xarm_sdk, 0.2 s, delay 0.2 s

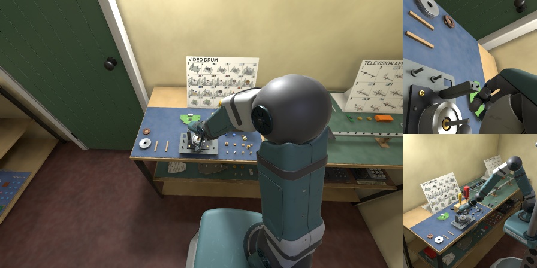R 486 285 85, 29 -14 -95, 57 82 5, 12, tips 17 28 107, 18 66 108, 7 43 73. Base. Head 10 53. Camera 13 186 729, 59 11 -80, 18 -98 0
arm.set_servo_cartesian([485.9, 285.4, 84.7, 177.0, 18.3, 144.5])
arm.set_gripper_position(107)
arm.move_thumb(17.3, 27.5, 106.7)
arm.move_index(17.5, 66.1, 107.5)
arm.move_middle(6.6, 43.2, 73.3)
base.move(0.0, 0.0, 0.0)
head.move(10.1, 52.9)

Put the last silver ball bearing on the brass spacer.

arm.set_servo_cartesian([486.0, 285.2, 109.5, 177.0, 18.2, 144.6])
arm.set_gripper_position(106)
arm.move_thumb(17.4, 27.6, 106.7)
arm.move_index(17.7, 66.6, 107.4)
arm.move_middle(6.6, 43.3, 74.5)
head.move(10.0, 52.9)
